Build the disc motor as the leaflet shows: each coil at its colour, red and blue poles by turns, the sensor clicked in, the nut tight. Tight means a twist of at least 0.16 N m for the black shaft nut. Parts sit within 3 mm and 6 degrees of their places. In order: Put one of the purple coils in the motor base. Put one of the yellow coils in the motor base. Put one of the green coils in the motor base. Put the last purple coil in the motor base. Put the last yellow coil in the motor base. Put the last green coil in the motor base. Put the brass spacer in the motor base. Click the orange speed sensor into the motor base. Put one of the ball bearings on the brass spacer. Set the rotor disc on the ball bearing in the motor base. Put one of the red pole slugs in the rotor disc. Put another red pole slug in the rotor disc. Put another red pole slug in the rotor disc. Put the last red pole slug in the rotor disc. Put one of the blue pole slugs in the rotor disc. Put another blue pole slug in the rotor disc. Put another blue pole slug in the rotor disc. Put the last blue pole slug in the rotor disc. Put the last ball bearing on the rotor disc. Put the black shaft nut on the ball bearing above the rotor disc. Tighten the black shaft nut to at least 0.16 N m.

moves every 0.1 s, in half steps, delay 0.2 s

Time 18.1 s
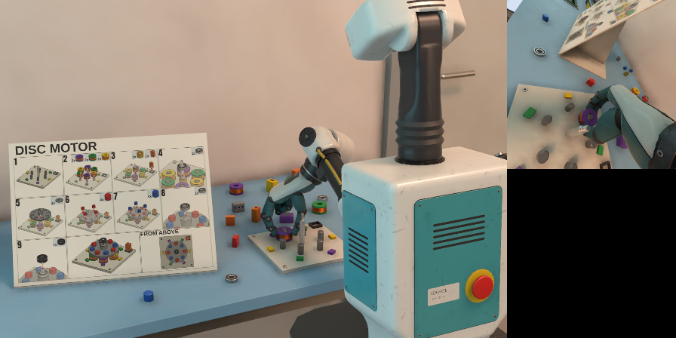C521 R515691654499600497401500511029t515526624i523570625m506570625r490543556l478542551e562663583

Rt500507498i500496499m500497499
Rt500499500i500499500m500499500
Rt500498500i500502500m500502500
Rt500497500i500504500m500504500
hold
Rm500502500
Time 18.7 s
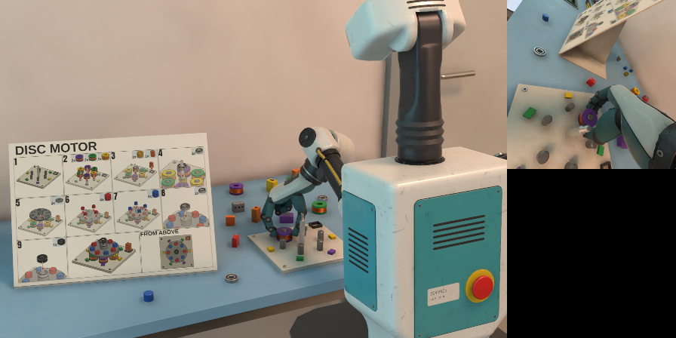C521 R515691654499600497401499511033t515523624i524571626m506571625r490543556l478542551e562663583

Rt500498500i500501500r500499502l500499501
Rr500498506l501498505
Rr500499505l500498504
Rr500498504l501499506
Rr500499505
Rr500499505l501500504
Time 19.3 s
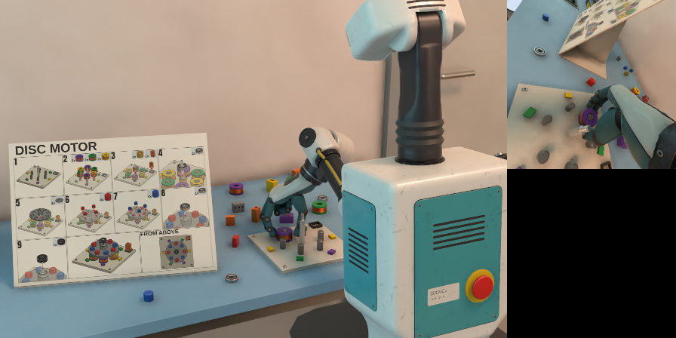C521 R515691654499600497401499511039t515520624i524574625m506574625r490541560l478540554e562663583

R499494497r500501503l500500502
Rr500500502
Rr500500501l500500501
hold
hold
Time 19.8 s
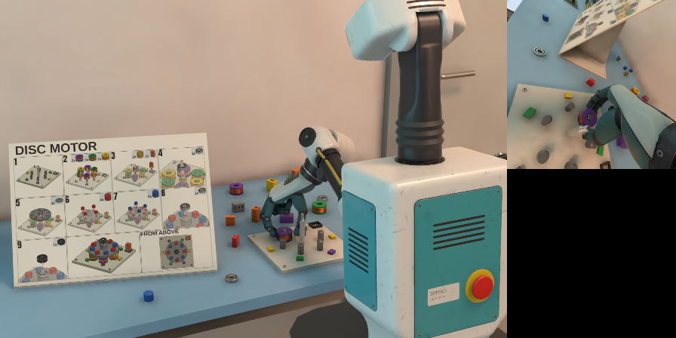C521 R515691654499600497401499511039t515520624i524574625m506574625r490540565l478539559e562663583

R501486498
R503474499
R506466500
R511464500t500494500i500506500m500505500
R518462503
R528462506
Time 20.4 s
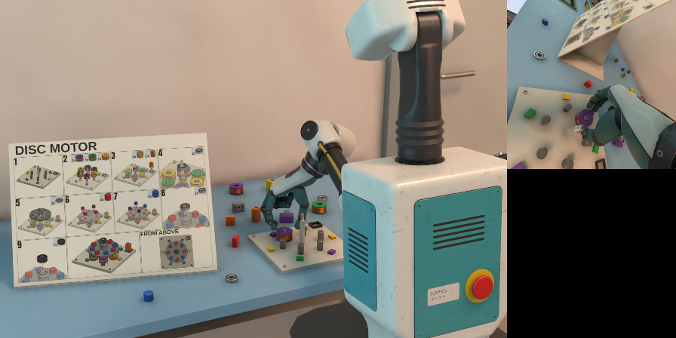C521 R516686655499600497401499511039t515520624i524574625m506574625r490540566l478539560e562662584

R539466510500510500500
R550472514500520500500
R567484521501530498500
R580490525501536498500
R590496527501536498500
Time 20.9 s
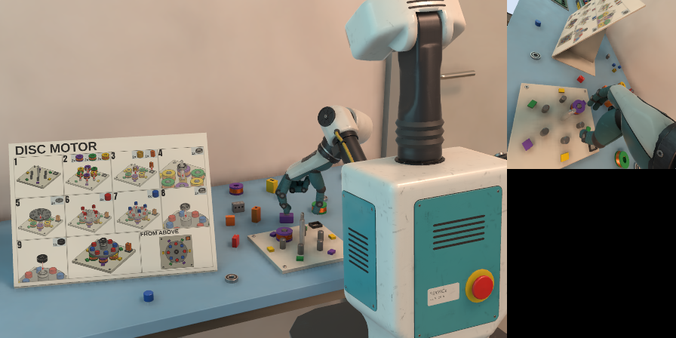C521 R527678658499600497402499521050t515515624i524580625m506579625r490540566l478539560e567662587

R594498528502534501500
R598498530502534501500
R600498531501534498500
R603498532501536498500
R601498531501534498500
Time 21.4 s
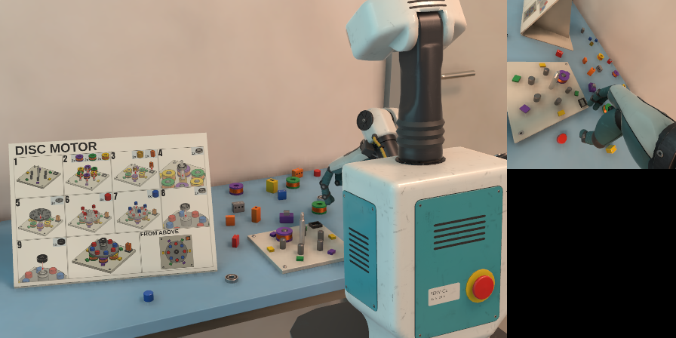C521 R552678666499600499415500552050t515515624i524580625m506579625r490540566l478539560e584667588

R603498532503534499500
R596498529503534499500
R586498526501532498500
R573500523501526498500
R548508514503516499500
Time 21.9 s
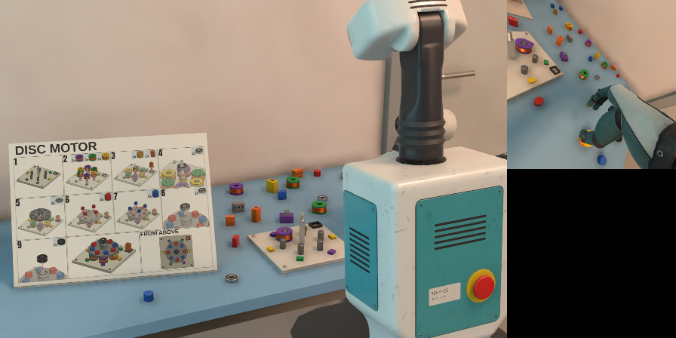C521 R579678675499600500436500577050t515515624i524580625m506579625r490540566l478539560e604667589

R526516505501508498500
R508510501500504500500
hold
R499496497
hold
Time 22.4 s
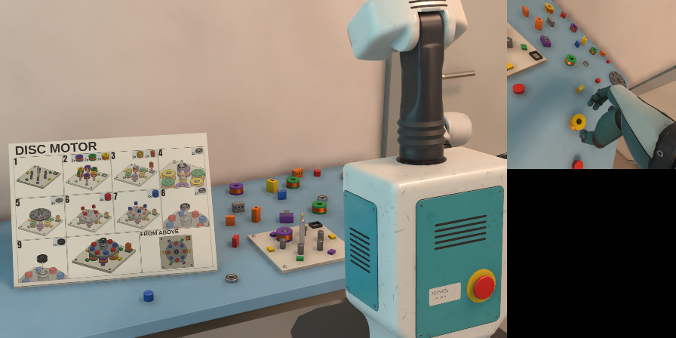C521 R589681679500600500445500583050t515515624i524580625m506579625r490540566l478539560e611667588

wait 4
R499512497
R499530497501500498500
R497540497
R497538497
R499532497
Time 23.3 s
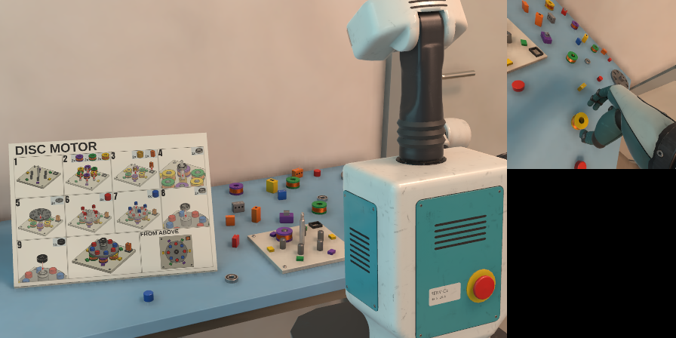C521 R589686679500600500445500583050t515515624i524580625m506579625r490540566l478539560e611668587

R501524498
R500514496
hold
R499496497
Rt500506500i500494500m500495500
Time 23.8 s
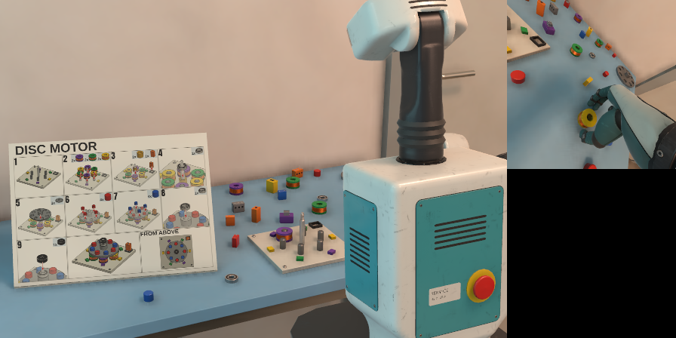C521 R589693678500600500445500583050t515515624i524580625m506579625r490540566l478539560e611671585

Rt500512500i500488500m500489500
Ri500488500m500489500
Rt501504500i500499500m500499500r500500499l501500499
Rt501508498i499498499m500498499r500500497l501500498
Rt501514497i499496498m500496498l501500497
Ri499493498m500494498r500500497
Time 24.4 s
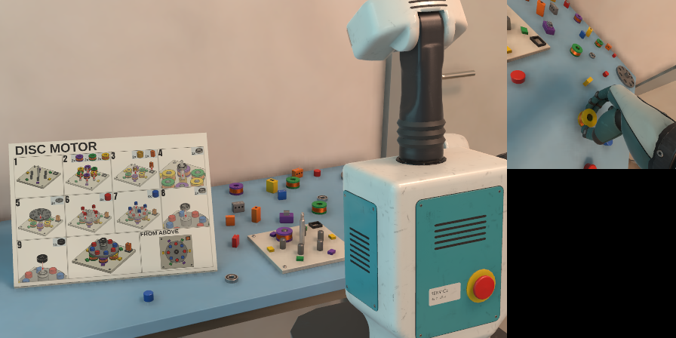C521 R589693678500600500445500583032t515523624i524570626m506570625r490540566l479539560e611671585

Rt500512497i499492498m500493498r500500497l501500497
Rt501513497m500492498r500500497
Ri499492499r500500497l500500498
Rr500500497l500500498
Rt501514497l500500498 E498502
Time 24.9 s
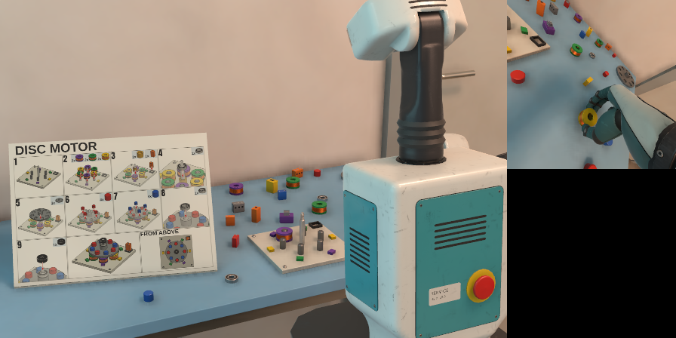C521 R589693678500600500445500583030t515526624i523570625m506570625r490540561l479539555e611671585

Rr500501497l500501498 E481513
Rl500501498 E452533
E420555
E399570
Rr500501499l500501499 E397571
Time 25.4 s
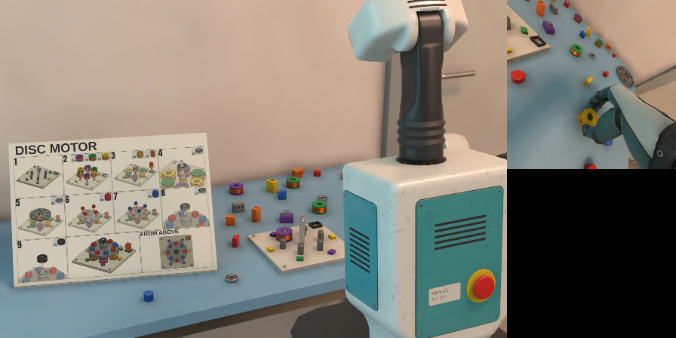C521 R589693678500600500445500583030t515525624i523570625m506570625r490540558l479540552e611671585

E417557
hold
Rt500514496r499502499
hold
hold
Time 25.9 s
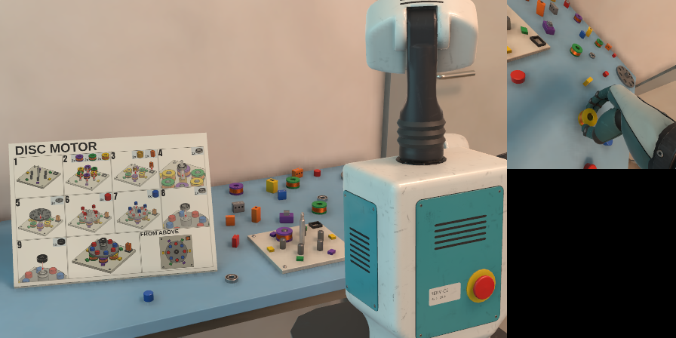C521 R589693678500600500445500583030t515526624i523570625m506570625r490541556l478541551e611671585

hold
hold
hold
R499478496
R499458496
R502446491
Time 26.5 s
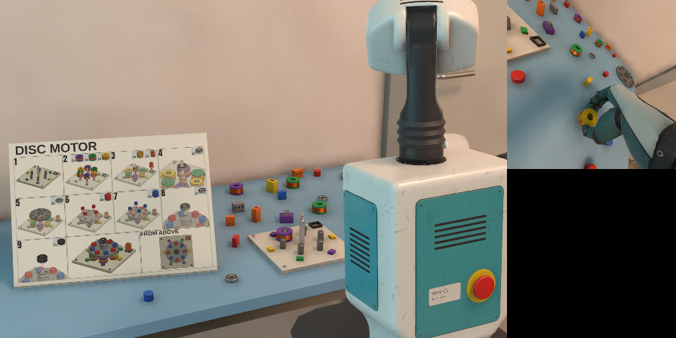C521 R589693678500600500445500583030t514526624i523570625m506570625r490543556l478542551e611671585

R504444483
R516442462
R526444439
R531466428
R529490428
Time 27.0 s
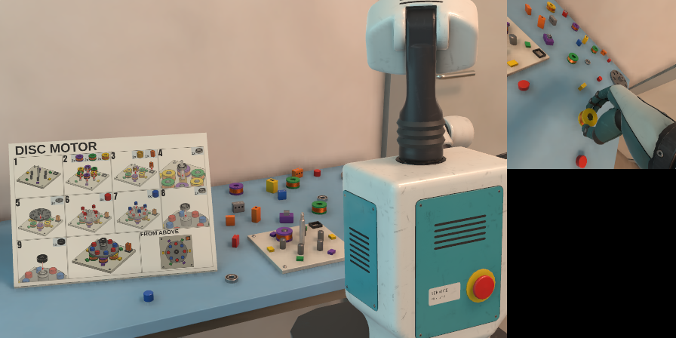C521 R590681675500600501445500583030t514526624i523570625m506570625r490543556l478542551e615669585

R524504440
R515504458
R507502476
hold
hold
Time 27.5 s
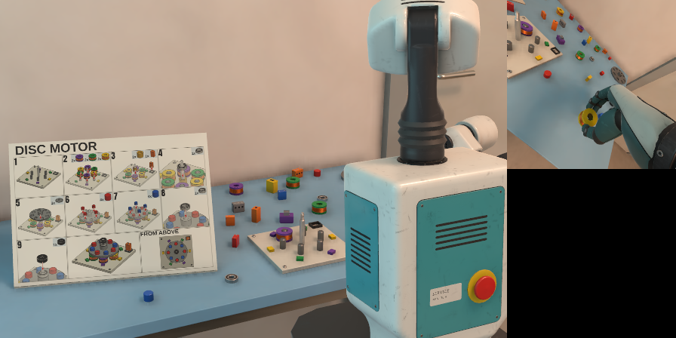C521 R598678659501600501445500583030t514526624i523570625m506570625r490543556l478542551e636669574

hold
hold
B501498505
B502493514
B504488524
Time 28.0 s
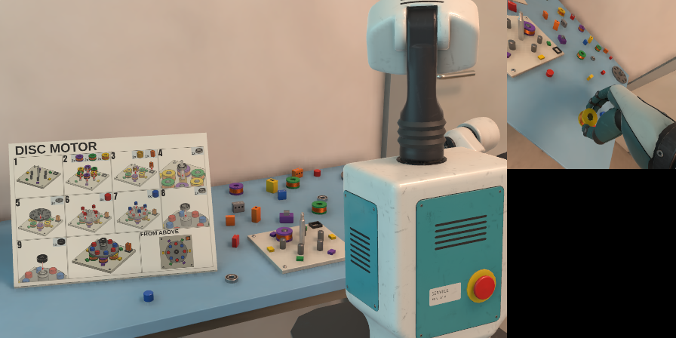C521 R598678658500600500445500583030t514526624i523570625m506570625r490543556l478542551e638668573

B507484533
B509479542
B510475550
B511472558
B513469565
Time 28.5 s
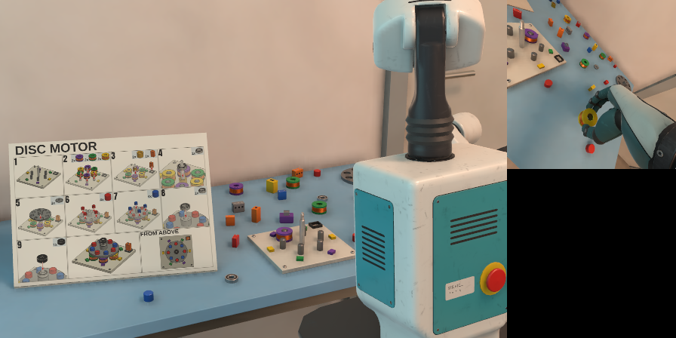C521 R587678666500600500437500577030t514526624i523570625m506570625r490543556l478542551e635668587

B515466570
B516465574
B516463578
B516462579
B517461581
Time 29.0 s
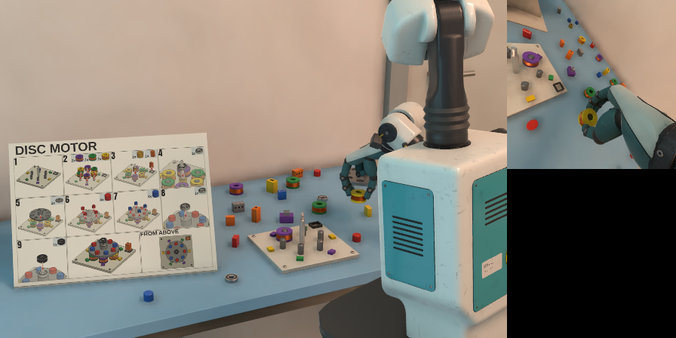C521 R557678682500600500419500559030t514526624i523570625m506570625r490543556l478542551e623668617

B517462579
B517462579
B516464575
B515466571
B514468567
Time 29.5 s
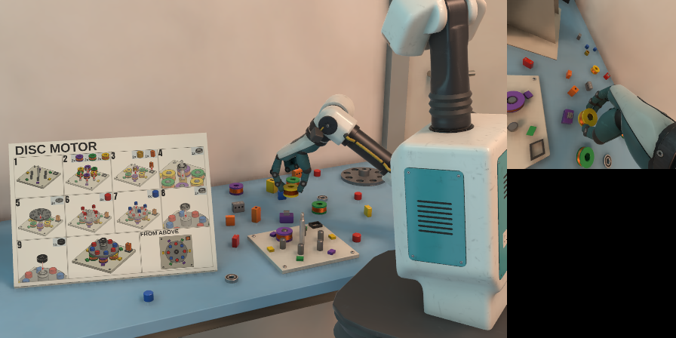C521 R517678691500600500405500533030t514526624i523570625m506570625r490543556l478542551e599669648

Rt502515496i500493498m499492497 B512472559
B510474553
B508479544
B507483535
B505487526
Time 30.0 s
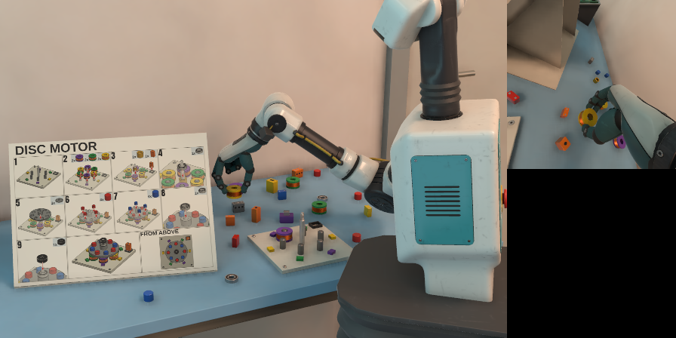C521 R483678689500600500400500509029t515526624i524569625m506570625r490543556l478542551e574669667

B503492517
hold
hold
hold
hold
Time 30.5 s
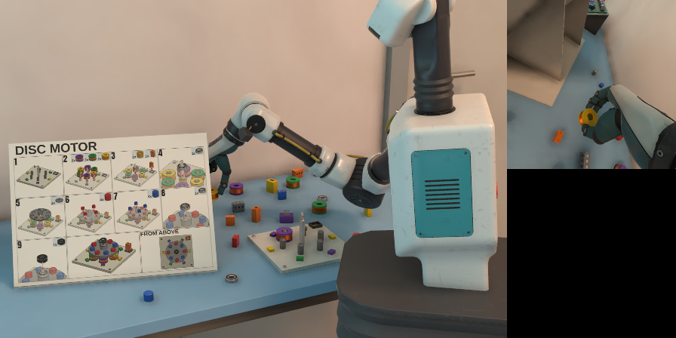C521 R472678686500600500400500500029t515526624i524569625m505570625r490543556l478542551e564668672

hold
hold
hold
hold
hold
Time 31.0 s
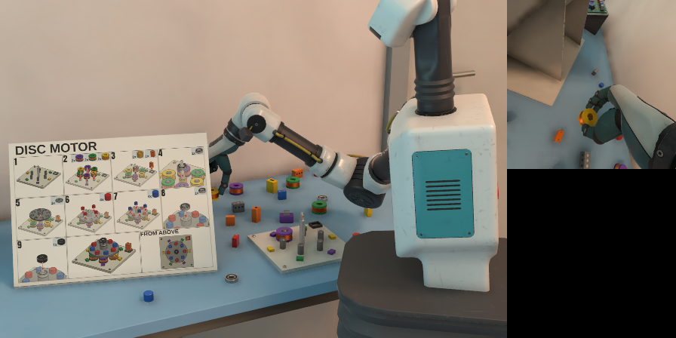C521 R472678686500600500400500501029t515526624i524569625m505570625r490543556l478542551e564668672

R501498499
Re503496497
Re503492494
Re504488490
Re505488489
Rt500515496i499494499e505486486
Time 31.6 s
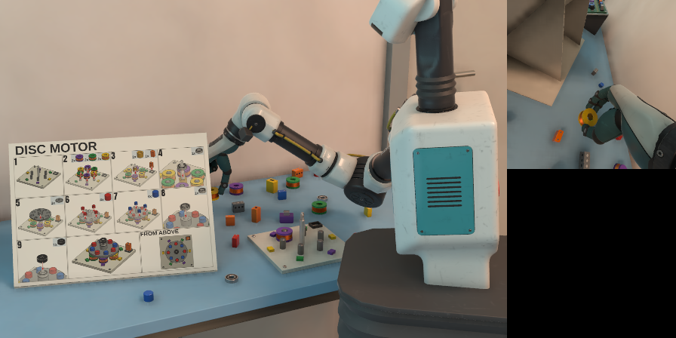C521 R472678686500600500400500501029t515526624i524569625m505570625r490543556l478542551e565668671

Re504484484
R500498497e505480483
Re507478481
Re507474481
Re507472481
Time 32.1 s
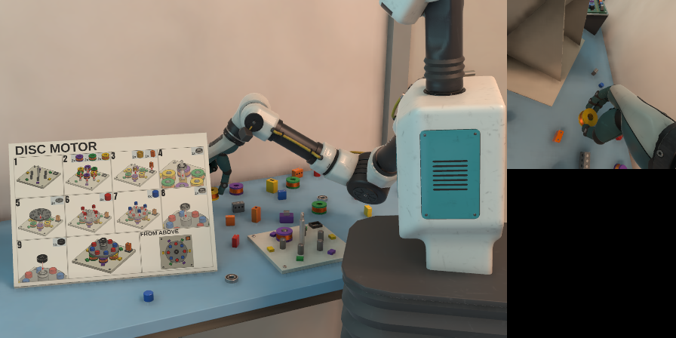C521 R472678686500600500400500501029t514526624i524569625m505570625r490543556l478542551e566664667

R503498497e507470481
Re507470481
Re504470482
Re505468483
Re504468484
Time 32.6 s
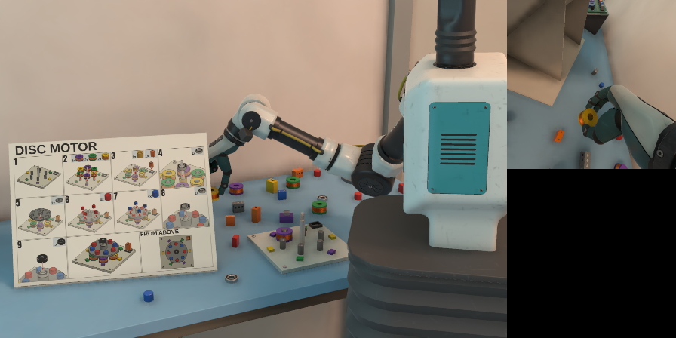C521 R472678686500600500400500501029t514526624i524569625m505570625r490543556l478542551e567657662

Re504466484
Re502466483
R501496499e503464486
Re501464487
Re501464487
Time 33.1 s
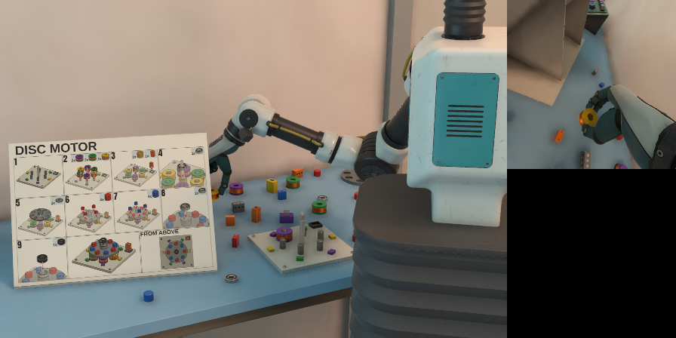C521 R472679686500600500400500501029t514526624i524569625m505570625r490543556l478542551e568648657

Re500468489
Re500474492
R503496497e500480494
Re500482497
hold
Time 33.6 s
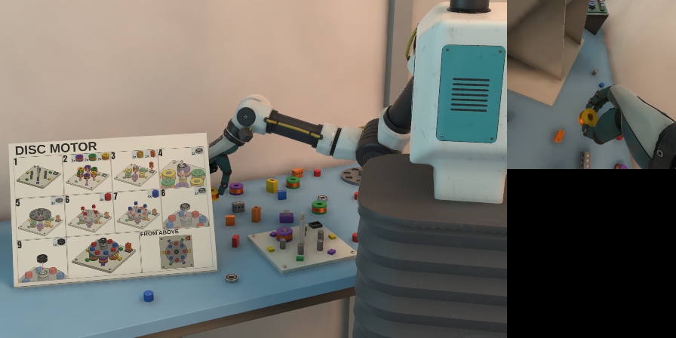C521 R472679686500600500400500501029t514526624i524569625m505570625r490543556l478542551e567639653

R500494497e500490500
hold
hold
hold
hold
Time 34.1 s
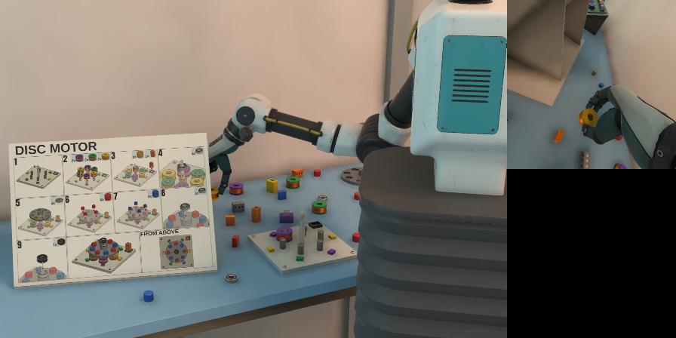C521 R472678686500600500400500501029t514526624i524569625m505570625r490543556l478542551e567636652

hold
R511490488
R522486477500502500500
R536480462
R548476450500504500500
R558474439500504500500
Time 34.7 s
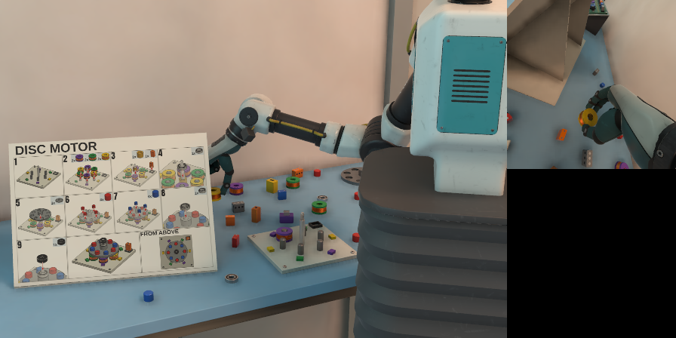C521 R474678684500600500400500501029t514526624i524569625m505570625r490543556l478542551e570638652

R565470432500504500500
R568470429500504500500
R565470429499504499500
R565470429499504499500
R565470429499504499500
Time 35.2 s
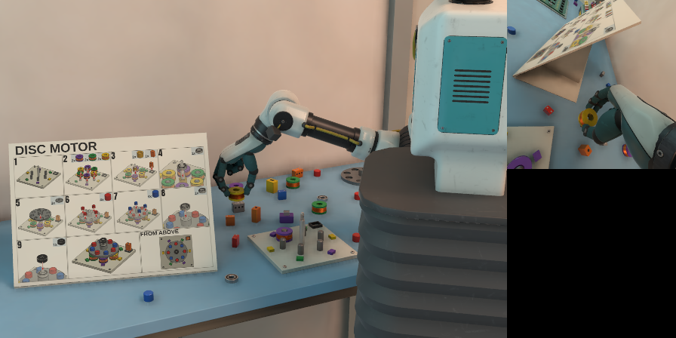C521 R490671668499600501400499505029t514526624i524569625m505570625r490543556l478542551e589642649

R564472431499506499500
R561474434
R554476438499504499500
R544482448
R528496465
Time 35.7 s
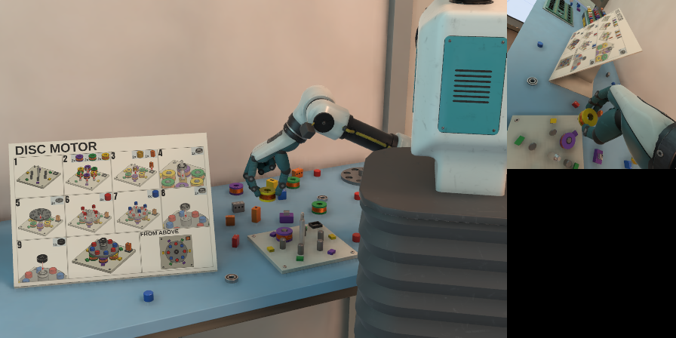C521 R507664650499600500400499510029t514526624i524569625m505570625r490543556l478542551e605645639

R514510483501500499500
R504510493
hold
R497498497
hold
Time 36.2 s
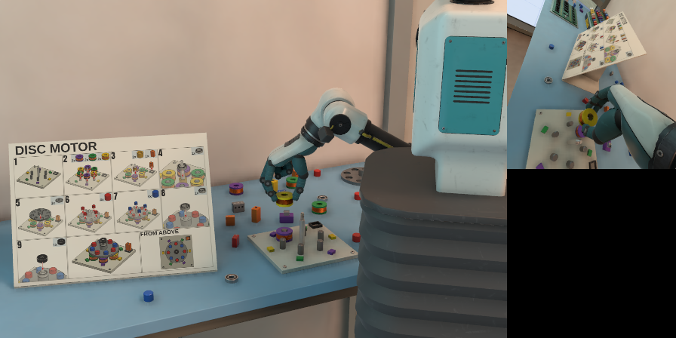C521 R515664642500600500401500511029t514526624i524569625m505570625r490543556l478542551e610647626

hold
hold
Ri498493498m501492498
R496498496
R494498497
R494498497
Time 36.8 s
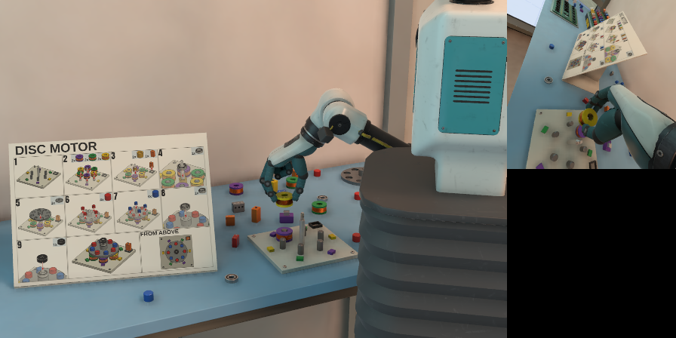C521 R515664642500600500401500511029t514526624i524569625m506570625r490543556l478542551e610647626

hold
hold
hold
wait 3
R500518500500502500500
R500540500
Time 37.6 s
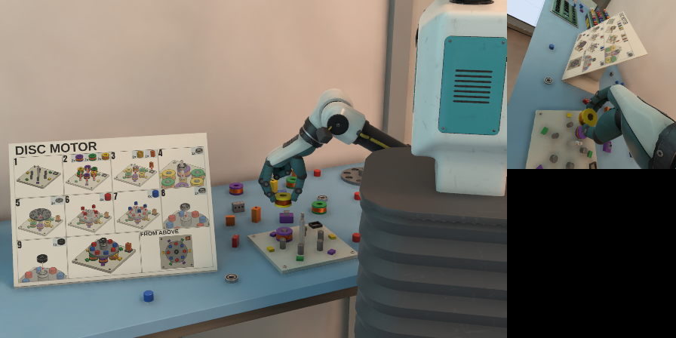C521 R514664642500600500401500511029t514526624i523569625m506570625r490543556l478542551e609648625

R501550499
R500548497
R499544499500500500500
R499540499
R497534497
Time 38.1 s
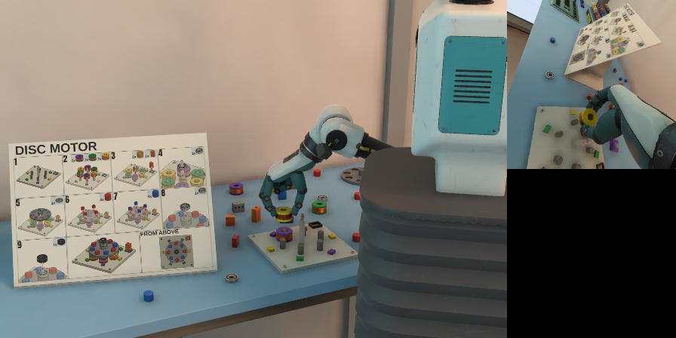C521 R514674642500600500401500512029t514526624i523569625m506570625r490543556l478542551e612648622

R497528497
R499516499
hold
hold
hold
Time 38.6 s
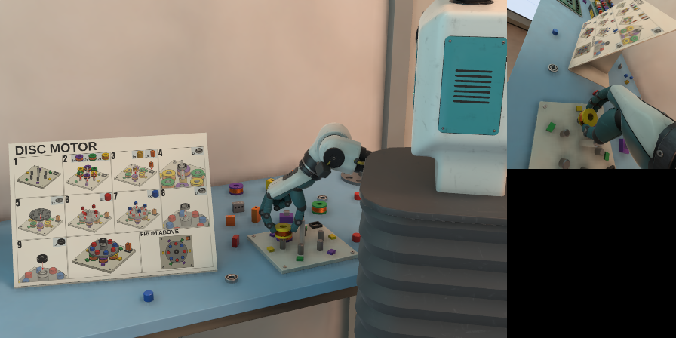C521 R514683642500600500401500512029t514526624i523569625m506570625r490543556l478542551e613647619

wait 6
R499498496
R499500496t502515496i499494499
R497502497
R497506497
R497508497
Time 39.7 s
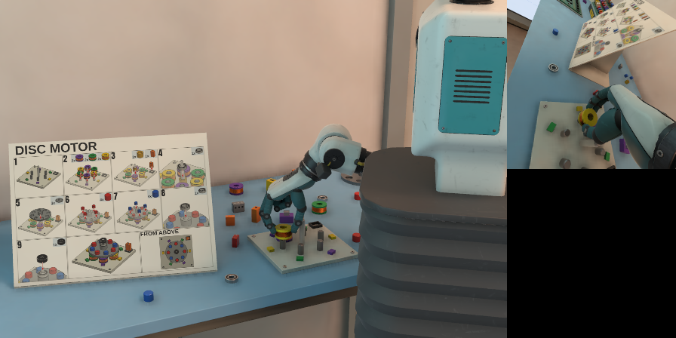C521 R514683642500600500401500512029t515526624i523570625m506570625r490543556l478542551e613648618

R499508499
R500506497
R500506497
R499508499
R499508499
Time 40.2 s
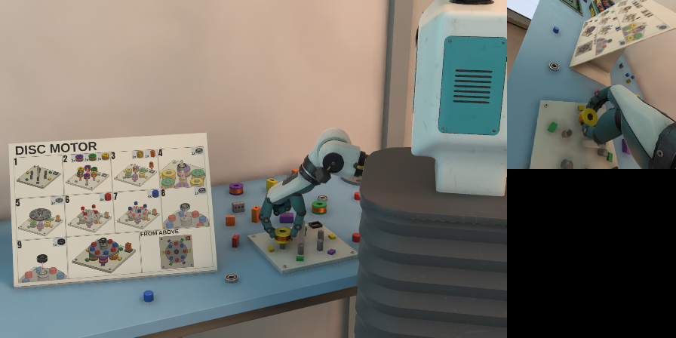C521 R514686642500600500401500512029t515526624i523570625m506570625r490543556l478542551e613648618

R500508497
R500508497
R499508499
R499508499
R499506496
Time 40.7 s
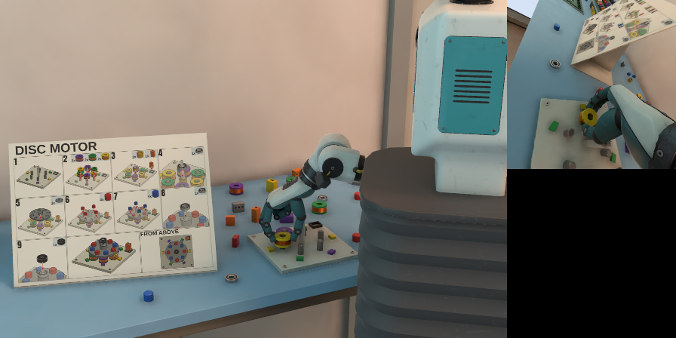C521 R514689642500600500401500512029t515526624i523570625m506570625r490543556l478542551e613648617

R500506497
R499506499
hold
hold
hold
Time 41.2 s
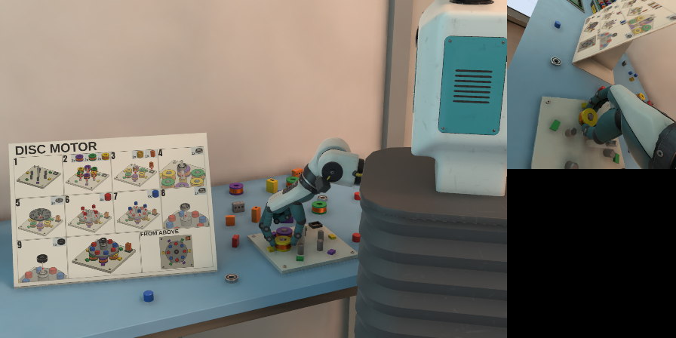C521 R514691642500600500401500512029t515526624i523570625m506570625r490543556l478542551e613648617

Rt501511497i500495499m500493498
Rt500504499i500498499m500498499
Rt500499500i500501500m500501500
Rt500497500i499504500m500503500
Rt500497500m500503500
hold
Rt500498500i500501500r500499502l500499501
Rt500498500r500499504l500499504
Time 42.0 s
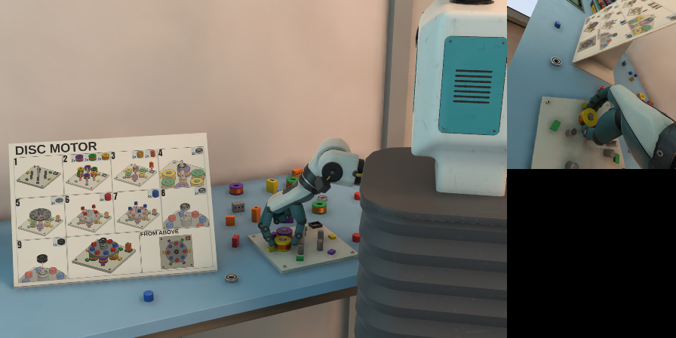C521 R514691642500600500401500512036t514523624i523573625m506573625r490543556l478542551e613648617

Rl500499503
R499496499r500499506l501499505
hold
Rt501499500i501500500r500500504l500500503
Rr500500502l500500502
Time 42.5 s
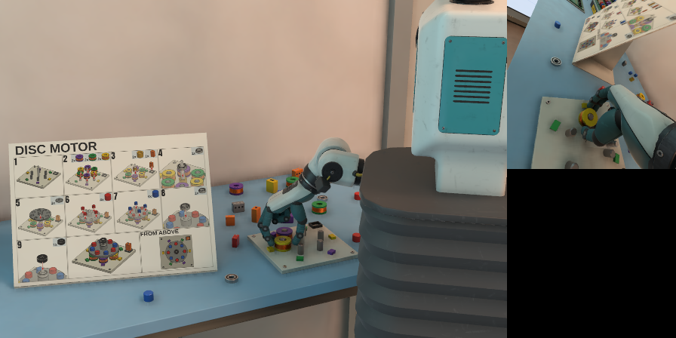C521 R514691642500600500401500512038t514521624i523574625m506574625r490541561l478540556e613648617

Rr500500502
hold
R499496499l501500501
R499488499t500500501r500499501
R500478497
R497470497l500499501
R499464499t500495500i500506500m500505500
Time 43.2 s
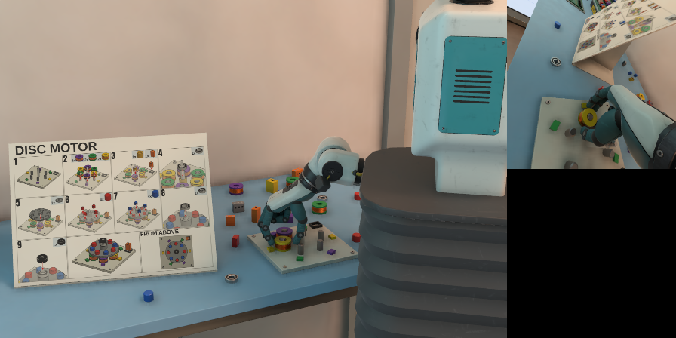C521 R514690642500600500401500512039t515520624i524574625m506574625r490541565l479540559e613648617

R499460499
R499458499
R499456499
R499454499t500499500
R500454503
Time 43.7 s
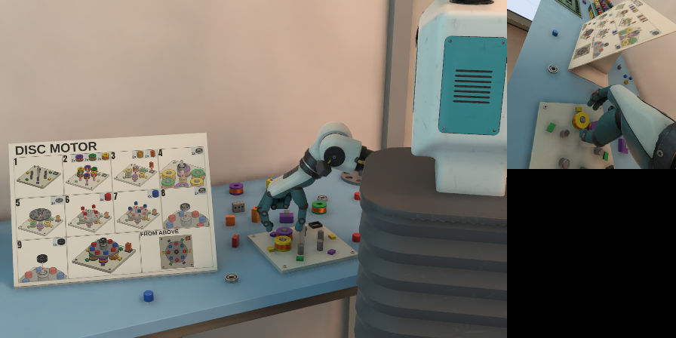C521 R514681642500600500401500512049t515515624i524579625m506579625r490540566l478539560e613648619

R503452508
R509450525499504499500
R513454538499510499500
R518470545500526500500
R518488545500542500500
